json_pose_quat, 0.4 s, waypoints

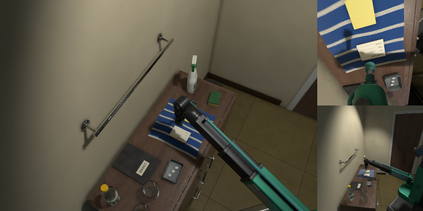R 687 378 911, 0 0 -100, -71 -70 0, 40. Camera 80 594 2062, 55 -9 -83, -24 -97 -5
{"arm": {"position": [0.687, 0.378, 0.911], "rotation": [0.002, -0.923, 0.385, 0.001], "gripper": 0.040}}

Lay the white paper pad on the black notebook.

{"arm": {"position": [0.680, 0.384, 0.868]}}
